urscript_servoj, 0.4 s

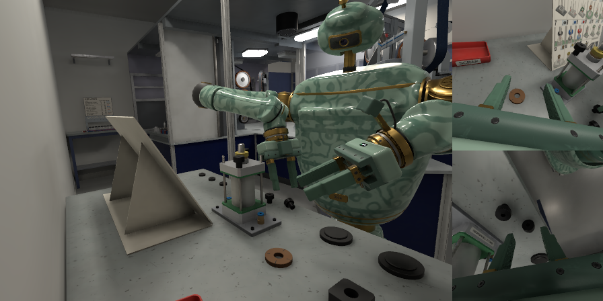R joints 116 35 -106 138 -121 71 -160, 368 -52 909, 14 31 -94, -92 40 -1, 45. L joints 70 59 -61 129 66 -47 -141, 532 111 985, 60 -67 -44, -74 -67 0, 57. Torso joints 235. Base. Camera 893 317 1125, -64 -74 -18, -75 66 -5
servoj([2.0332, 0.6111, -1.8460, 2.4096, -2.1142, 1.2469, -2.7944]) # right
rq_move(152) # right
servoj([1.2286, 1.0255, -1.0563, 2.2536, 1.1593, -0.8187, -2.4689]) # left
rq_move(124) # left
set_torso([0.235])
set_base([0.000, 0.000, 0.0000])

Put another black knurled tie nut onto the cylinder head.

servoj([1.9696, 0.5640, -1.8910, 2.3762, -2.2027, 1.2180, -2.7611]) # right
servoj([1.2287, 1.0253, -1.0561, 2.2545, 1.1587, -0.8198, -2.4675]) # left
set_base([0.000, 0.000, -0.0001])
